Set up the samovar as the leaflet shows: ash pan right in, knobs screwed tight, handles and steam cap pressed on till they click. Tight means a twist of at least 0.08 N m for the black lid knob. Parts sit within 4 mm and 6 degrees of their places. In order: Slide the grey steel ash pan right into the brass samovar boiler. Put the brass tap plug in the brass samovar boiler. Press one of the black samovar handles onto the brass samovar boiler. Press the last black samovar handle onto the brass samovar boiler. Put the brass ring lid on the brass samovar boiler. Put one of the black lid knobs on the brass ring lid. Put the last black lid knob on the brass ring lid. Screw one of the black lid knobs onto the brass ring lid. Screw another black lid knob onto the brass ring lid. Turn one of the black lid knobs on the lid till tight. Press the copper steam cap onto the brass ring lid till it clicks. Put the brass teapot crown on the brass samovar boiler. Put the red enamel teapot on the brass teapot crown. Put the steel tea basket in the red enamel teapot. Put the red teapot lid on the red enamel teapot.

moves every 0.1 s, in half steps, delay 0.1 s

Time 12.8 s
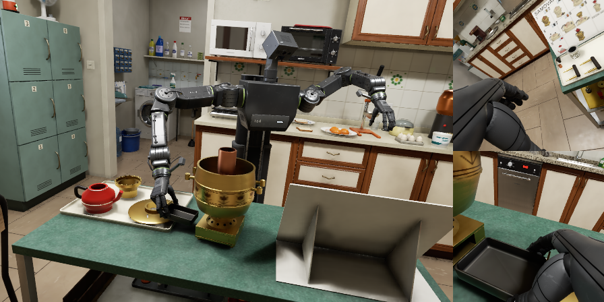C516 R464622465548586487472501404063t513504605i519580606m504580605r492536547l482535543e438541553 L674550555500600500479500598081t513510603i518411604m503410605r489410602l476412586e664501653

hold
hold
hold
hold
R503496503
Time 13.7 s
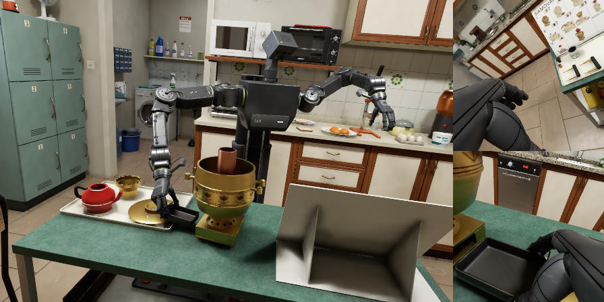C516 R465622465548587487472501404063t513504605i519580606m504580605r492536547l482535543e438541552 L674550555500600500479500598081t513510603i518411604m503410605r489410602l476412586e664501653

hold
R509496500504498506500e507482485
R514492498506498511500e510472478
R520486496505498518500t503530495e509476480
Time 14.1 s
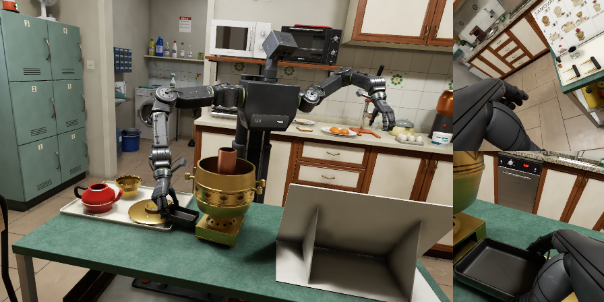C516 R465622465547587488473502404063t511504604i520580606m505580605r492536547l482535543e438541552 L674550555500600500479500598081t513510603i518411604m503410605r489410602l476412586e664501653

R519484497506498520500e506490492
R519486497504496520500e502500496
R517486497503498517500e503502497
R513492499502498510500t504530495e502504495
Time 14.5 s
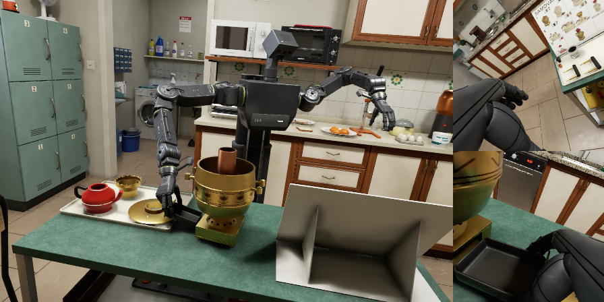C516 R468621464537593492474502403063t511504604i520580606m505580605r492536547l482535543e440538549 L674550555500600500479500598081t513510603i518411604m503410605r489410602l476412586e664500653

R509494500
R509496500
R513496499
hold
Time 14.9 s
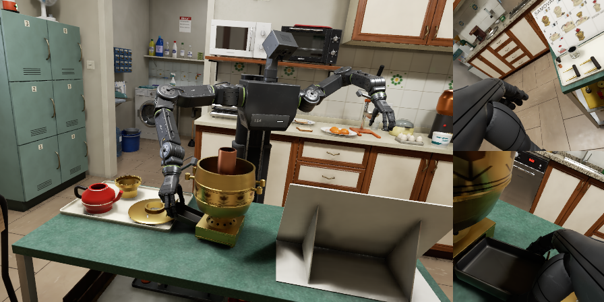C516 R470620463534594493474502403063t513504604i520580606m505580605r492536547l482535543e440538549 L674550555500600500479500598081t513510603i518411604m503410605r489410602l476412586e664501653

R506496501
R502490501
R500486500
R500490500
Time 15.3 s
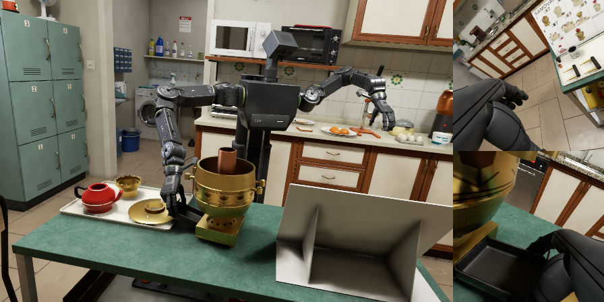C516 R471619463534594493474502403063t513504604i520580606m505580605r492536547l482535543e440538548 L674550555500600500479500598081t513510603i518411604m503410605r489410602l476412586e664501653

R502496501499500497500
R506504501497500492500
R508512501496500485500
R513520499494500475500
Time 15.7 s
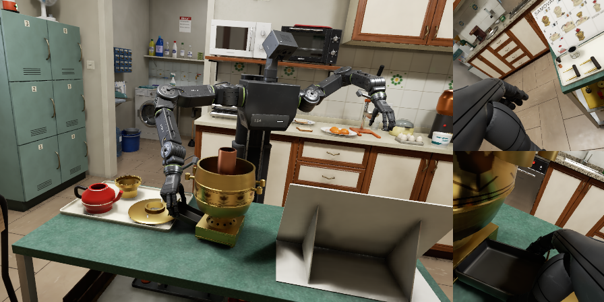C516 R471619463536593493475502403063t513504604i520580606m505580605r492536547l482535543e440538549 L674550555500600500479500598081t513510603i518411604m503410605r489410602l476412586e664501653

R516524498492500470500e509516491
R516524498492500470500e509520489 Le503504499
R516520498492500474500e503538503 Le502504496
R511512500495500482500e500538511
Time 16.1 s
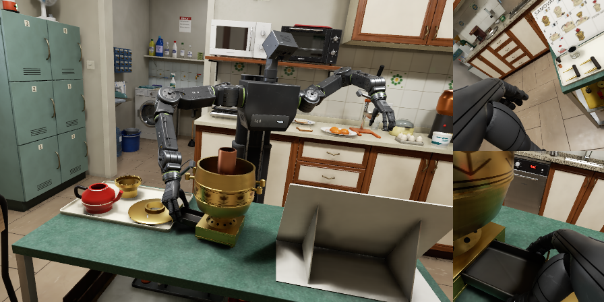C516 R475623462551585489475502403063t513504604i520580606m505580605r492536547l482535543e441541547 L674550555500600500479500598081t513510603i518411604m503410605r489410602l476412586e664501653

Re497528512
R499498502498500495500
R499498502
hold
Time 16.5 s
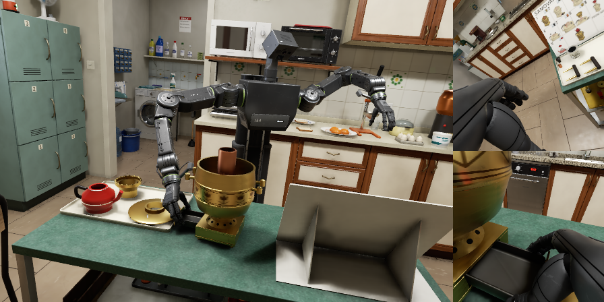C516 R476625462556582487475502403063t513504604i520580606m505580605r492536547l482535543e441545548 L674550555500600500479500598081t513510603i518411604m503410605r489410602l476412586e664500653

hold
R511498500
R523500497t502525497i500490501m499487499
R536500492t502521498i500492501m499489499
